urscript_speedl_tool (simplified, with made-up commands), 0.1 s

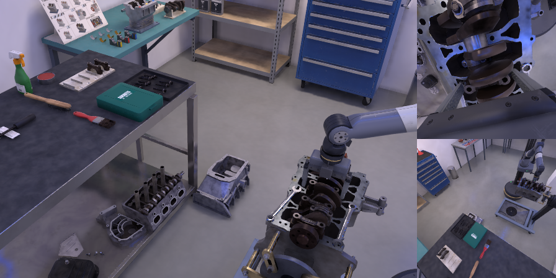R 372 874 932, 0 100 0, 89 0 -45, 110. Base. Camera 1864, 1 60 80, 100 -2 0

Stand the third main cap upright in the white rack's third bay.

speedl(in_tool([0.000, 0.000, 0.000, 0.00, 0.00, 0.00]), a=5)
rq_move(94)
set_base([0.000, 0.000, 0.00])
